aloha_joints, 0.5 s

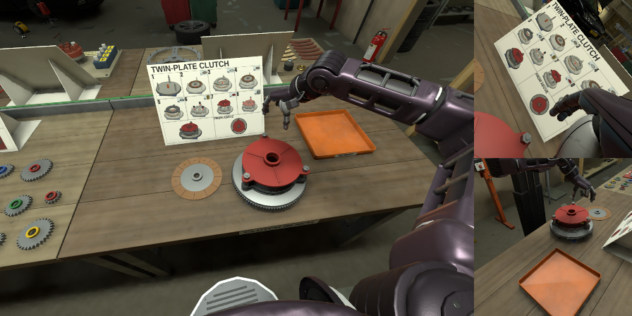R joints 89 65 -87 106 77 -58 23, 528 -231 1074, 0 0 -100, 92 38 0, 72, tips 13 -4 104, 20 80 106, 5 83 105, -9 33 56, -18 33 51. Torso joints 733. Base. Head -13 52. Camera 124 -20 1448, 60 -14 -79, -23 -97 0
[1.547, 1.128, -1.511, 1.853, 1.336, -1.005, 0.396, 0.90, 0.013, -0.004, 0.104, 0.020, 0.080, 0.106, 0.005, 0.083, 0.105, -0.009, 0.033, 0.056, -0.018, 0.033, 0.051, 0.733, 0.000, 0.000, 0.000, -0.231, 0.907]

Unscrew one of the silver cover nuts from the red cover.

[1.492, 1.054, -1.531, 1.887, 1.027, -1.114, 0.905, 0.43, 0.013, 0.016, 0.105, 0.020, 0.064, 0.105, 0.005, 0.064, 0.105, -0.009, 0.033, 0.056, -0.018, 0.033, 0.050, 0.733, 0.000, 0.000, 0.000, -0.231, 0.907]
